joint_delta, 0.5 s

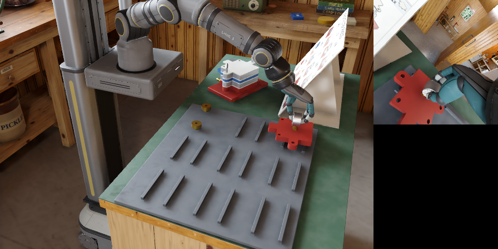R joints 29 58 22 56 -10 33 -16, 676 -156 85, 0 0 -100, 100 -1 0, 16, tips 12 24 104, 20 52 105, 5 53 106. Torso joints 579. Base. Camera 728 -1112 657, -32 77 -55, 92 38 -1

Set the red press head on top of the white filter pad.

R504481502513502507501485t504531485i496479490m499487494 B500500500
